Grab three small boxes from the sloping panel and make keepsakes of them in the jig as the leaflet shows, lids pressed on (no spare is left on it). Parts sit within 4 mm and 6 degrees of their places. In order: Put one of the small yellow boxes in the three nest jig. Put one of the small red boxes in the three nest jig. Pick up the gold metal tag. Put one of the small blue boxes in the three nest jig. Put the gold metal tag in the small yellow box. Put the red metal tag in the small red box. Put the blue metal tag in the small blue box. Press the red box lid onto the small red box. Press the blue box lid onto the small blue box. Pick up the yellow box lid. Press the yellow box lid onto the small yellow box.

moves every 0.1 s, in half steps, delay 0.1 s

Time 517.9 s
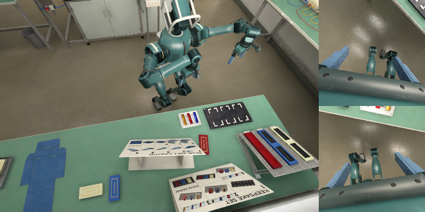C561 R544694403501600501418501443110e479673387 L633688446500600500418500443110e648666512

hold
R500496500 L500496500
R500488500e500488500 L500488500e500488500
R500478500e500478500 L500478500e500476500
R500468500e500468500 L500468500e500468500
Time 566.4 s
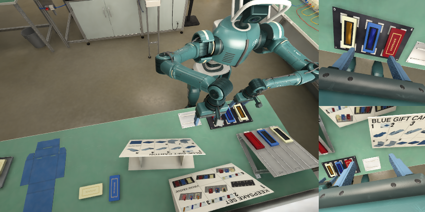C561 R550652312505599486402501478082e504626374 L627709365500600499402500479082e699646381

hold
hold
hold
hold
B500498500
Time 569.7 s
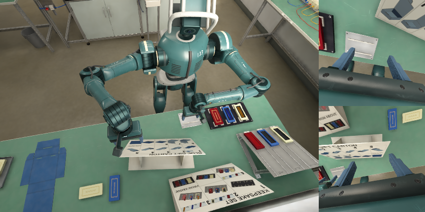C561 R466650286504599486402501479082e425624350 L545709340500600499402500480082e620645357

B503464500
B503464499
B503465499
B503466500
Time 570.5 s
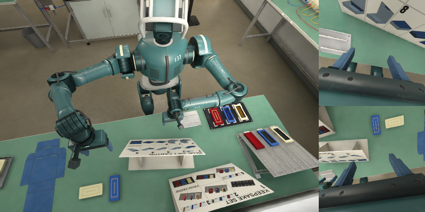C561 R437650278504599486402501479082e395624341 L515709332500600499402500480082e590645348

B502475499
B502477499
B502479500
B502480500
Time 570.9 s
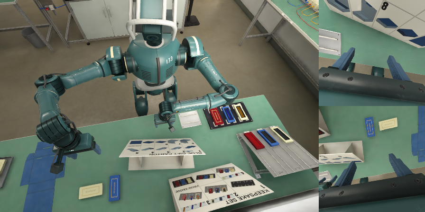C561 R426650275504599486402501479082e384624338 L505709329500600499402500480082e579645344

B501483500
B501485500
B501488500
B501490500
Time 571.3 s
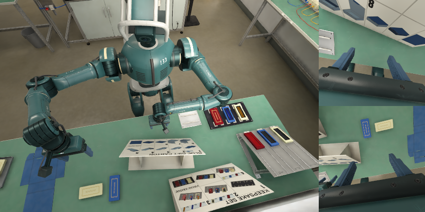C561 R419650273504599486402501479082e377624336 L497709326500600499402500480082e571645342

B501493500
B501495500
hold
hold
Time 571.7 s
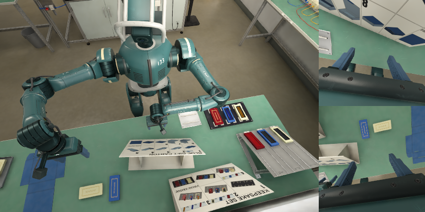C561 R416650272504599486402501479082e373624334 L495709325500600499402500480082e568645341

hold
L500480500
L500460500
L500456500
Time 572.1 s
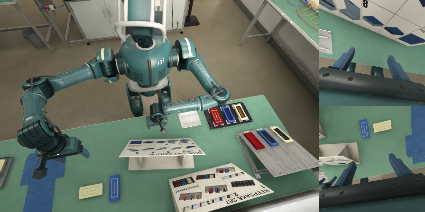C561 R417650272504599486402501479082e373624334 L495706325500600499402500480082e568645341

L500462500
L500478500
hold
hold
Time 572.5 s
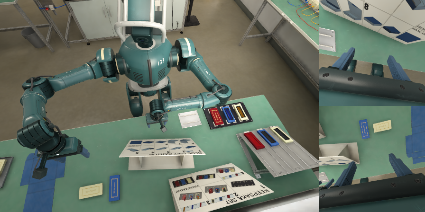C561 R416650272504599486402501479082e373624334 L495700325500600499402500480082e568641341

B500499500
B502495500
B506487499
B509479499
B511475498
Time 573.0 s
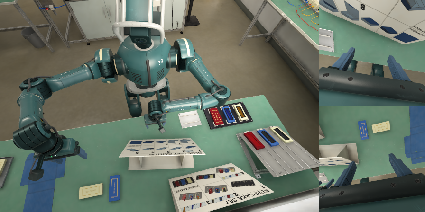C561 R413650270503599486402500479082e371624333 L492700323500600499402500480082e566641340

B511477498
B508482499
B504491500
hold
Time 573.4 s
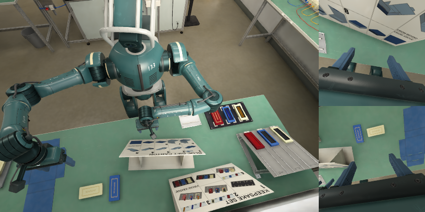C561 R404650263504599486402501480082e362624327 L483700317500600500402500481082e557641333

hold
hold
hold
hold
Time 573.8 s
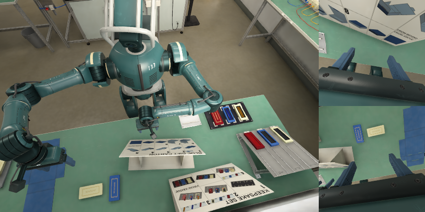C561 R404650264503599486402501480082e362624327 L483700317500600499402500481082e557641333

hold
R511528494502500501500
R522560485504502502500
R531582479504502500500
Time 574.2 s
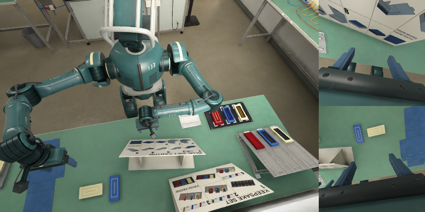C561 R406654263503599487402500480082e362625326 L483700317500600499402500481082e556641333

R535590476504502500500
R535594476504502500500
R535594476504502500500
R536592477504502502500
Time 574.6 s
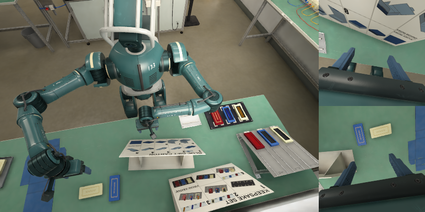C561 R413674258503600491402501481082e366631321 L483700317500600499402500481082e556641333

R539592476504502502500e534524471
R541592476504502500500e539526471
R538594477504504500500e543532471
R536596477504502500500
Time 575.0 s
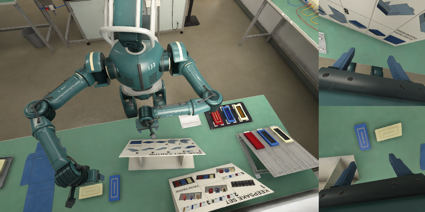C561 R422695252502600495401501483082e374637314 L483700317500600499402500481082e556641333

R535594474504502500500
R534594473504502502500
R531596474504502502500
R526596481
